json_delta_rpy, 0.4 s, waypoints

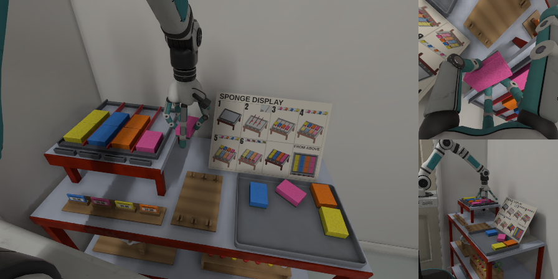R 590 49 237, 2 0 -100, 2 100 0, 49, tips 0 -33 146, 109 -35 133, 19 26 147, -19 26 147, -107 -34 135. Base. Camera 99 -156 596, 76 20 -62, 29 -96 5

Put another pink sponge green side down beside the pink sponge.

{"arm": {"position": {"x": 15.5, "y": 67.4, "z": 0.8}, "rotation": {"roll": 0.2, "pitch": 0.0, "yaw": 5.5}, "grip": 0.30, "thumb": {"thumb_x": 0.0, "thumb_y": 0.2, "thumb_z": -0.6}, "index": {"index_x": 0.7, "index_y": -0.4, "index_z": -0.7}, "middle": {"middle_x": -0.3, "middle_y": -0.4, "middle_z": 0.0}, "ring": {"ring_x": 0.5, "ring_y": -0.7, "ring_z": -0.4}, "little": {"little_x": -4.1, "little_y": -2.0, "little_z": -4.0}}, "base": {"forward": 0.1, "left": 0.1, "turn_left": 0.0}}
